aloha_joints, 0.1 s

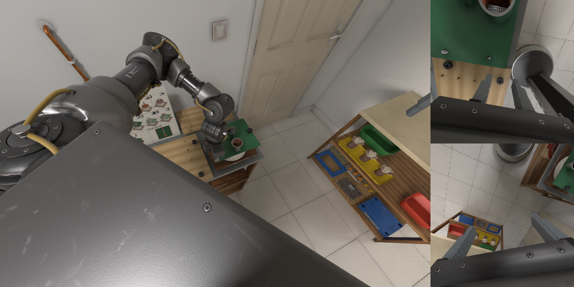R joints 131 25 -130 84 -75 38 141, 577 -290 536, 0 0 -100, 0 100 0, 110. L joints 80 30 -115 121 -68 -23 -39, 376 206 175, 1 0 -100, -62 -78 0, 40. Torso joints 913. Base. Head 32 59. Camera 107 36 813, 43 27 -86, 53 -85 0
[1.402, 0.516, -2.010, 2.117, -1.184, -0.397, -0.689, 0.36, 2.282, 0.431, -2.261, 1.463, -1.305, 0.669, 2.466, 1.00, 0.913, 0.000, 0.000, 0.000, 0.560, 1.033]

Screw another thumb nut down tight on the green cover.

[1.347, 0.583, -2.028, 2.217, -1.199, -0.498, -0.329, 0.36, 2.282, 0.430, -2.261, 1.462, -1.306, 0.668, 2.466, 1.00, 0.913, 0.000, 0.000, 0.000, 0.558, 1.033]
